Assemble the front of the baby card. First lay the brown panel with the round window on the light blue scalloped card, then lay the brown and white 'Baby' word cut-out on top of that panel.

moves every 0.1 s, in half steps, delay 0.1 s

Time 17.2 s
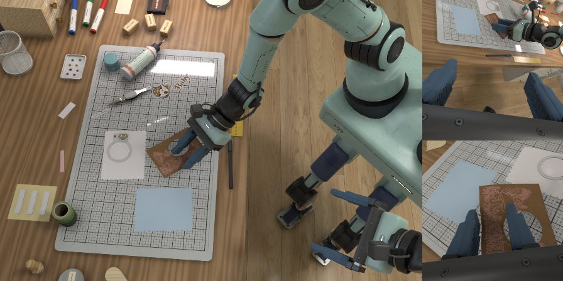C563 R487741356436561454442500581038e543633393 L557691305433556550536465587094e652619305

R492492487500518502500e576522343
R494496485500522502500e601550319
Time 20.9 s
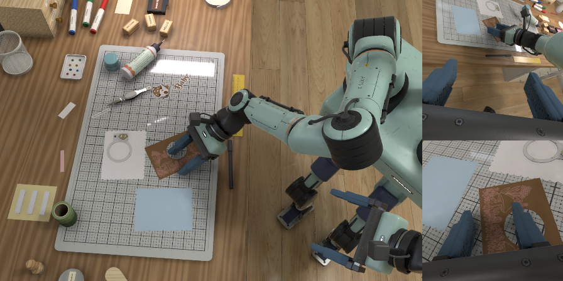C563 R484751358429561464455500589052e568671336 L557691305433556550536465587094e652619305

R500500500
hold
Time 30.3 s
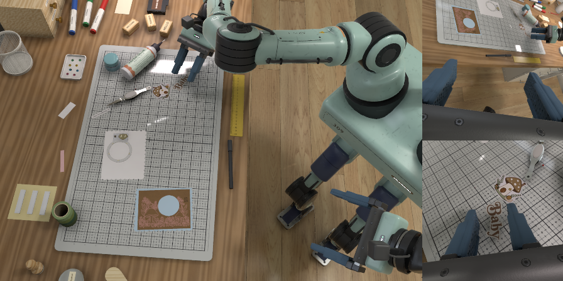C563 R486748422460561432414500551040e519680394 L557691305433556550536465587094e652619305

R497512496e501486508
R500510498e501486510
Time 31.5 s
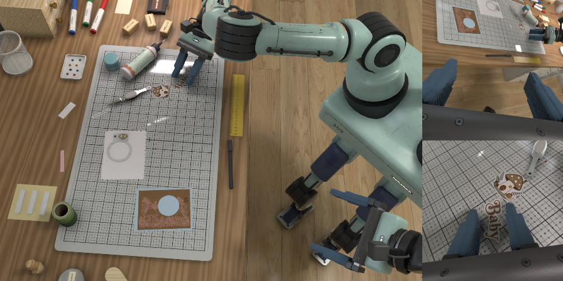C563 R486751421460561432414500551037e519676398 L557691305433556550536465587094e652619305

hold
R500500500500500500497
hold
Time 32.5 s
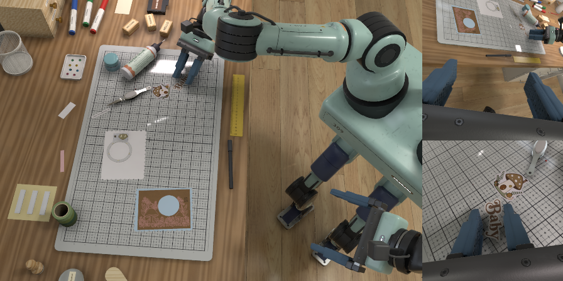C563 R486751421460562432414500551031e519676397 L557691305433556550536465587094e652619305

R500500500500500500497
hold
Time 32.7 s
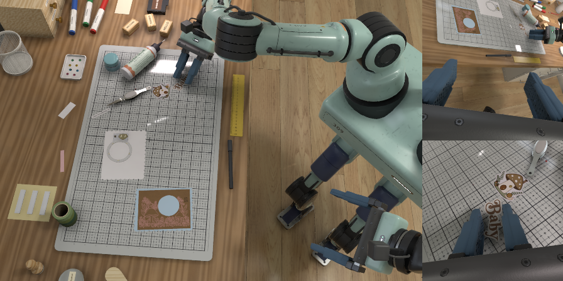C563 R486751421460562432414500550028e519676398 L557691305433556550536465587094e652619305

hold
hold
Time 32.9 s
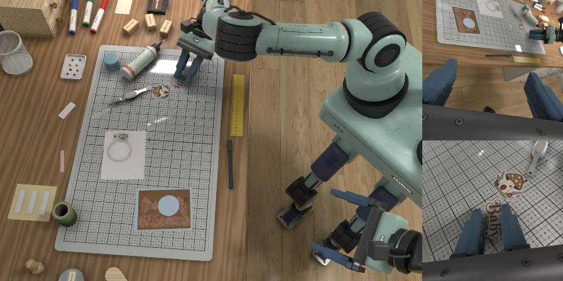C563 R486751421460562432414500550025e519676398 L557691305433556550536465587094e652619305

hold
R499490496
R499478490e508468499
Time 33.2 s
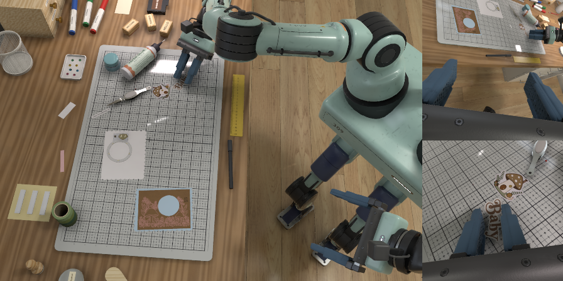C563 R486751421460562432414500551025e519676397 L557691305433556550536465587094e652619305

R494466472500506500500e517434494
R492462453498512500500e528408486
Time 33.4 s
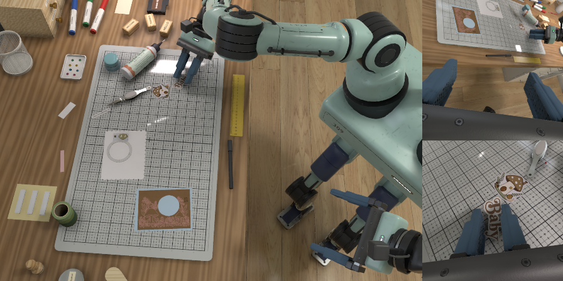C563 R486750421460562432414500551025e519674397 L557691305434556550536465587094e652619305

R490462427498516500500e538406463
R488466409498518500500e545418442
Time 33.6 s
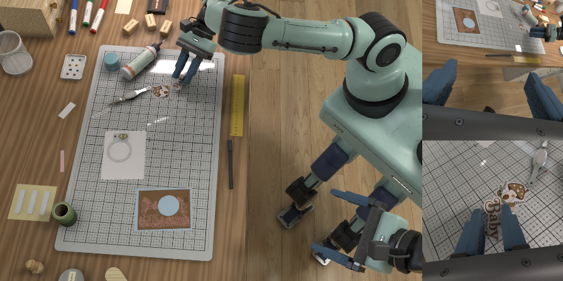C563 R485746417458561433415500553025e521667396 L557691305433556550536465587094e652619305

R489472397500518500500e549434425
R486478395500518500500e552442423
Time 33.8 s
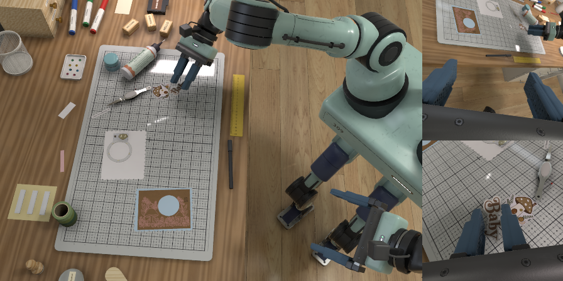C563 R484743410454561435418500558025e525659392 L557691305434556550536465587094e652619305

R486484393500518500500e555450424
R486488393498518500500e557458428
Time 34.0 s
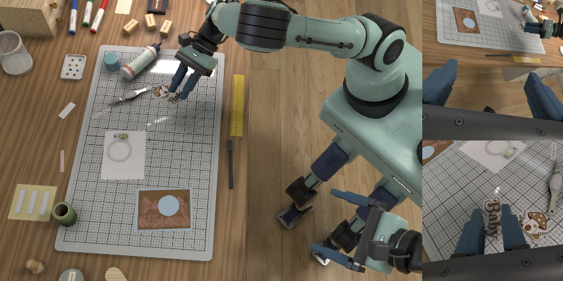C563 R483741401451561438421500562025e529654385 L557691305434556550536465587094e652619305

R488492391498518502500e557464430
R488494391498518502500e560470432
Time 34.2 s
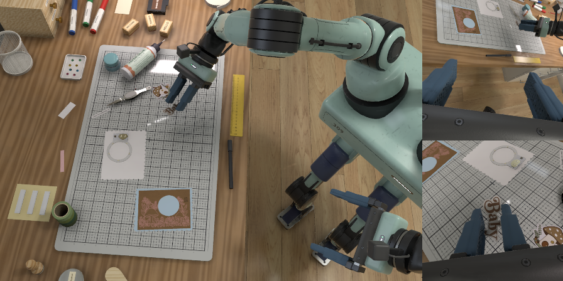C563 R482740394448561440424500565025e534650379 L557691305434556550536465587094e652619305

R488496389500518502500e560474434
R488498391500518500500e560480436
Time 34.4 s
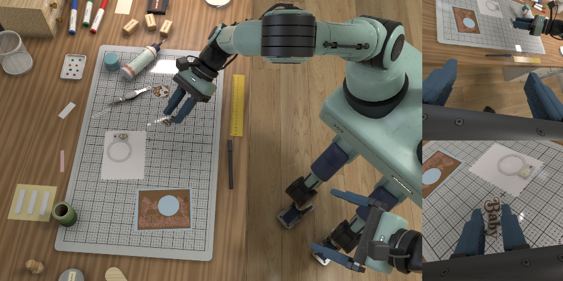C563 R481739382444560443429500570025e539648373 L557691305434556550536465587094e652619305

R488500391500518500500e560488438
R488502391498518500500e560496438
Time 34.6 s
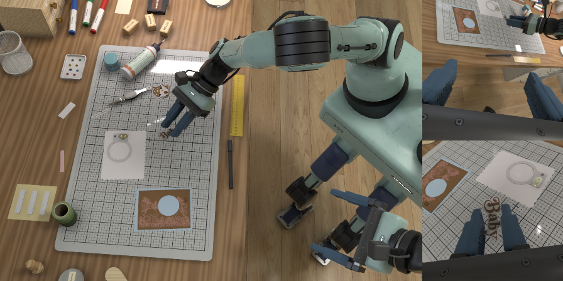C563 R480739375442560445432500573025e544646367 L557691305434556550536465587094e652619305

R486504391498518502500e564508431
R486506391498520502500e563516429
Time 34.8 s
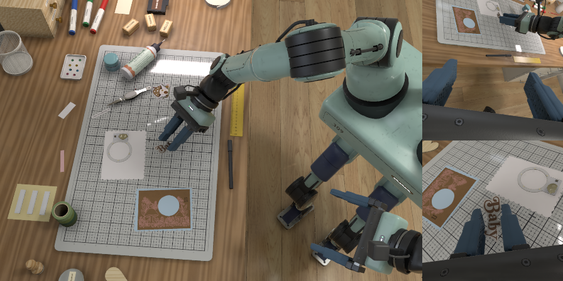C563 R478739363438560449437500577025e549645362 L557692305434556550536465587094e652619305

R488508391500520502500e562520433
R488508391500518500500e559522440
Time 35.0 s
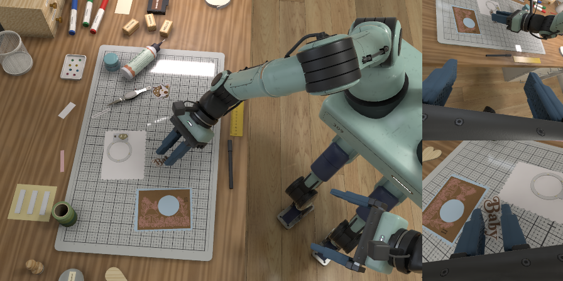C563 R477740354435560453441500581025e555646356 L557691305434556550536465587094e652619305

R488512391500518500500e554526447
R488514395498518500500e552534449
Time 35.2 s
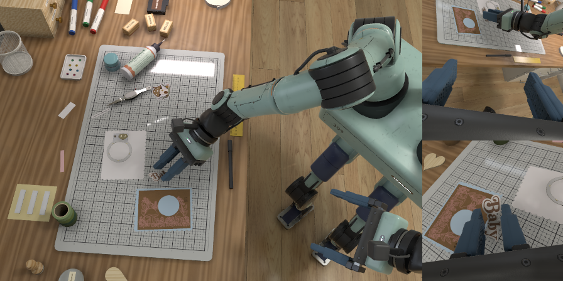C563 R476740347433559456445500583025e560648351 L557691305433556550536465587094e652619305

R492514404498518502500e553546445
R491514416498518502500e557556442
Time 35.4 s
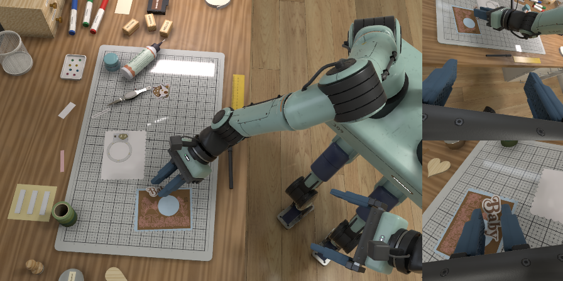C563 R475742335430559460450500587025e564651346 L557692305434556550536465587094e652619305

R493512434500516502500e552556449
R494510452500512500500e541548460
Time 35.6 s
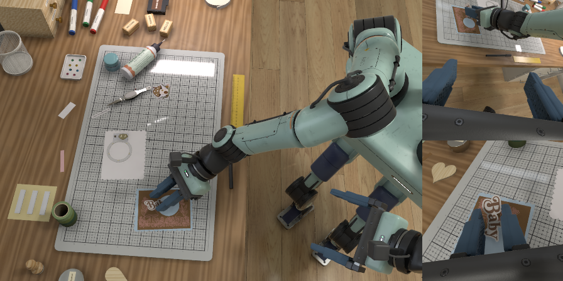C563 R474743329428559463454500589025e569655342 L557692305434556550536465587094e652619305

R496506472e525530477
Re513516488
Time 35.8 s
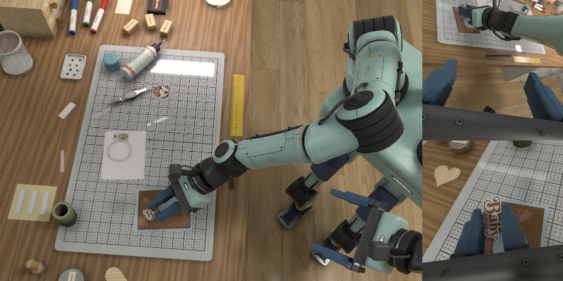C563 R474744323427559466458500591025e573660338 L557691305433556550536465587094e652619305

hold
hold
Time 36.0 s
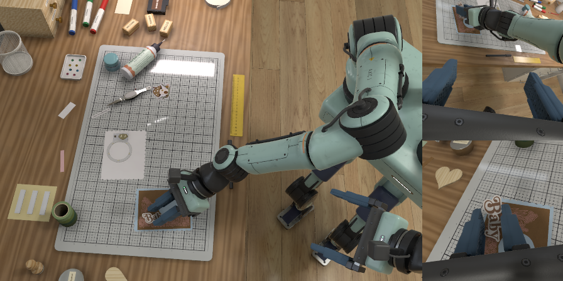C563 R473744321426559467460501592025e574661336 L557691305433556550536465587094e652619305

hold
R496518499500504502500
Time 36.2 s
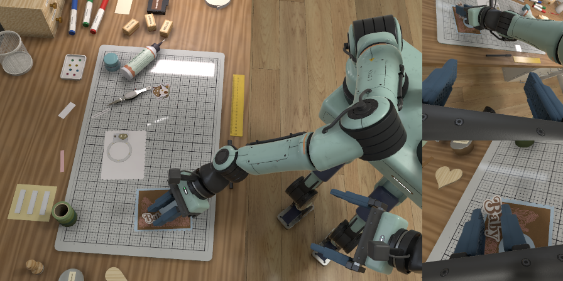C563 R473744321426559467460501592025e574662336 L557692305433556550536465587094e652619305

R490536499500508502500e508550481
R490538499e509556479
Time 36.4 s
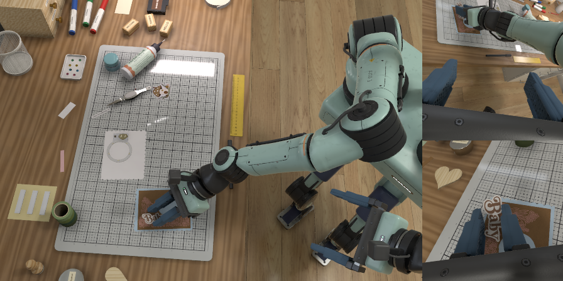C563 R473746321425558468461500592025e574662336 L557691305433556550536465587094e652619305

R494526499500506500514e510542485
Re509522491
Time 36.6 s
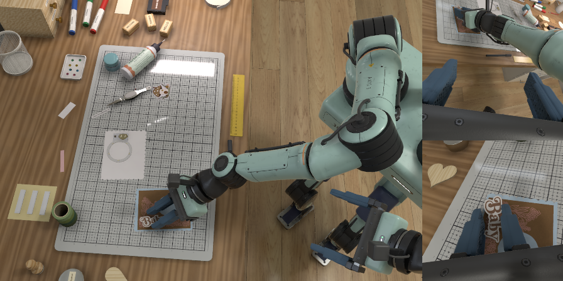C563 R472749321425558470463500593025e575668334 L557692305434556550536465587094e652619305

hold
hold
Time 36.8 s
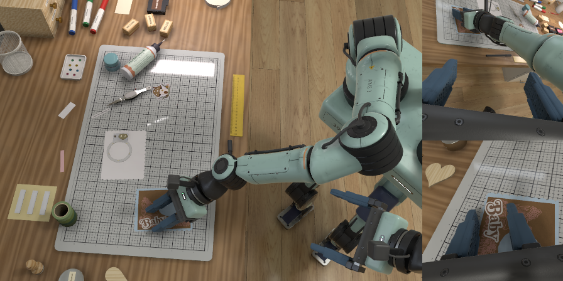C563 R472750321424558470464500593039e576670333 L557691305434556550536465587094e652619305

hold
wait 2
R502486502e506494499
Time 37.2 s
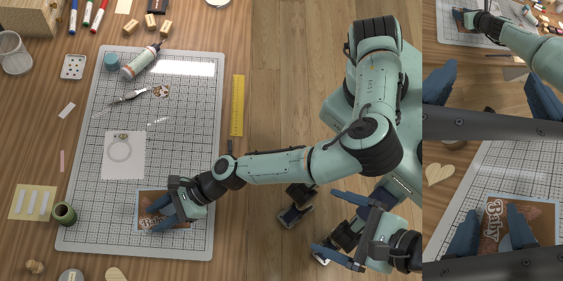C563 R472750321424558471464500593039e576671333 L557691305433556550536465587094e652619305

R504470503500500500516e516486500
R517444506e534470500
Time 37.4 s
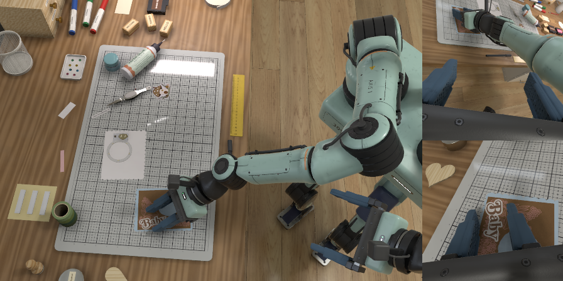C563 R472749321424558471464500593042e576670333 L557691305433556550536465587094e652619305

R530426512500500500520e547450506
R547416518
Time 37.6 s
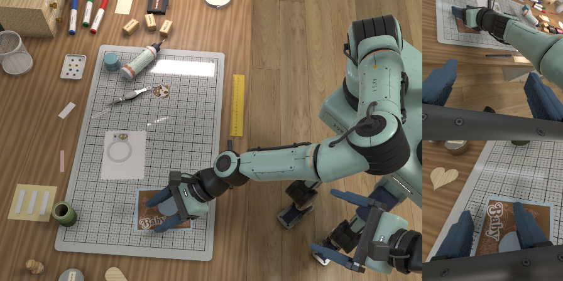C563 R473744321424558471464500593070e578669333 L557692305434556550536465587094e652619305

R557422523500500500504
R559438523
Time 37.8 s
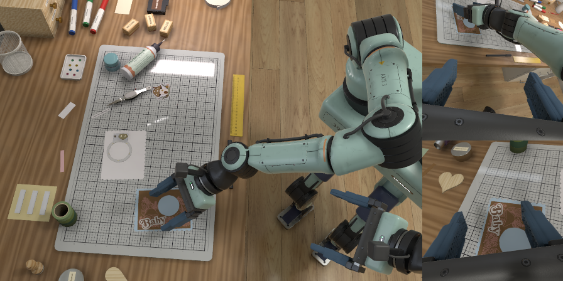C563 R478737323424558471464500593080e583663334 L557692305434556550536465587094e652619305

R551454520
R532472512
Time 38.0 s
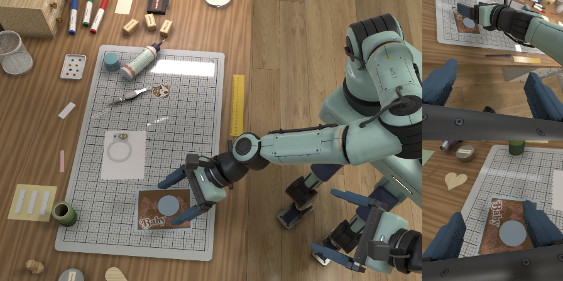C563 R482732324424558470464500593079e588657335 L557691305434556550536465587094e652619305

R515488506
hold
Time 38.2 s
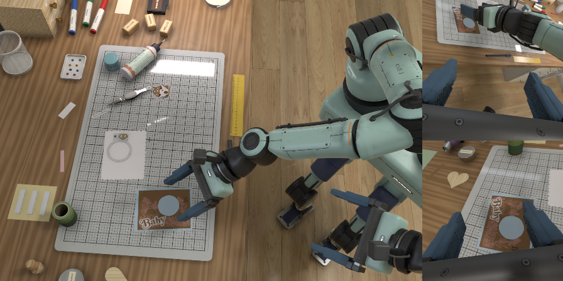C563 R486729326424558470464500593079e592654336 L557691305434556550536465587094e652619305

hold
hold
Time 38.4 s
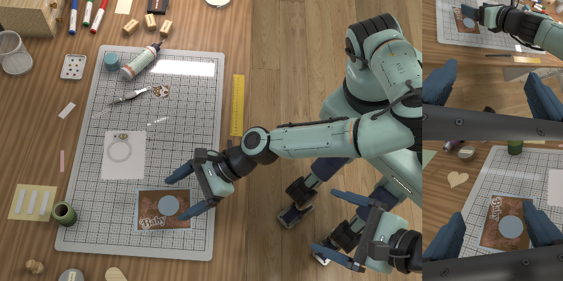C563 R486729326424558470464500593079e592653337 L557691305434556550536465587094e652619305

hold
hold
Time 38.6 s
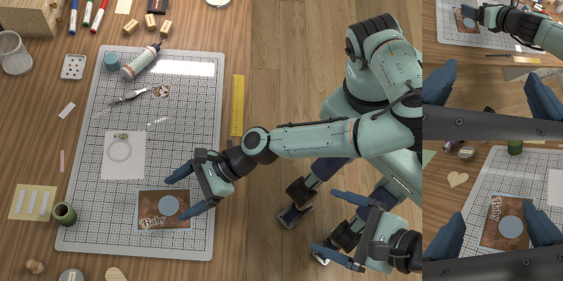C563 R486729326424558470464500593079e592653337 L557691305434556550536465587094e652619305

hold
hold
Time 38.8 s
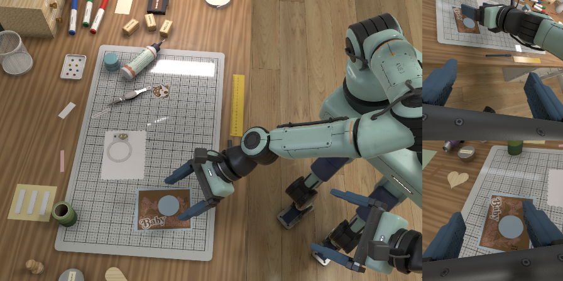C563 R486729326424558471464500593079e592653337 L557691305433556550536465587094e652619305

hold
hold
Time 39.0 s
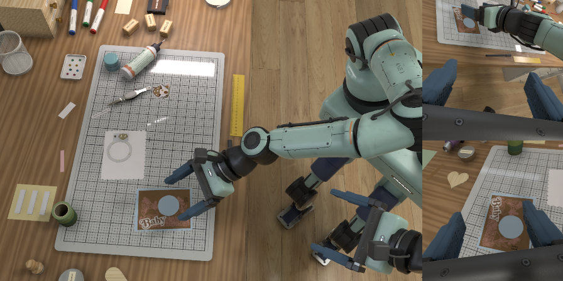C563 R486729326424558471464500593079e592653337 L557691305433556550536465587094e652619305

done
